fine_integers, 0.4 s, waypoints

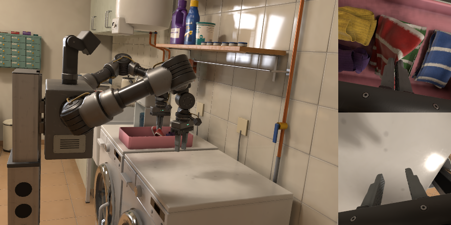R 505 -168 973, 0 0 -100, -82 -58 0, 41. L 571 317 942, 0 -1 -100, -100 -1 0, 4. Base. Camera -46 -1429 1375, 35 92 -18, 94 -34 8
50459,-16803,97302,-27853,14464,-19,4089,57059,31690,94222,22236,-22106,16,428,0,0,0

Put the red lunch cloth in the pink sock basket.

50470,-16812,97327,-27852,14462,-20,4089,55483,31694,93432,22229,-22107,6,545,1,0,-4
